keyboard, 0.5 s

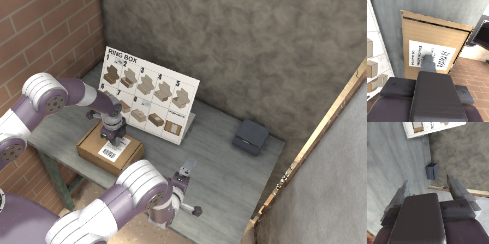R 101 1003 543, 38 42 82, 18 -91 38, 94. L -169 1090 714, 0 100 0, -48 0 -88, 0. Base. Camera 2056, 7 79 60, 100 -9 0

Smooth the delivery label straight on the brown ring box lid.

L> a3 f6 s6
